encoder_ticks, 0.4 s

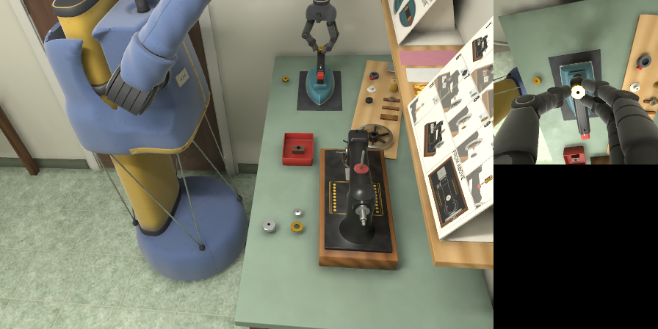R joints 143 -13 -124 100 -34 43 -143, 591 294 935, 0 0 -100, 99 -13 0, 15, tips 0 -19 175, 15 19 177, -15 19 177. Torso joints 480. Base. Camera 702 -1211 1801, -21 68 -70, 97 21 -9
3673,1897,643,3181,1664,2538,422,15,0,-19,175,15,19,177,-15,19,177,480,0,0,2048

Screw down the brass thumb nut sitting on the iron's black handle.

3604,1928,720,3166,1521,2507,897,0,0,0,167,15,3,171,-15,4,171,480,0,0,2048
